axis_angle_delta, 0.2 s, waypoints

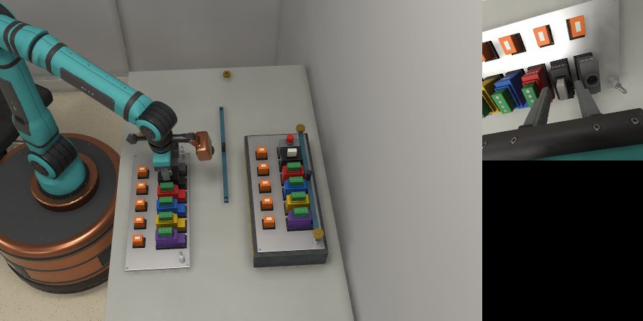R 485 -340 92, 0 0 -100, 12 99 0, 40. Camera 549 -1245 1338, 10 58 -81, 98 -17 0

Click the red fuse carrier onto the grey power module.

position: 0.3 2.0 3.0; rotation: -0.17 -0.19 0.97 0.5
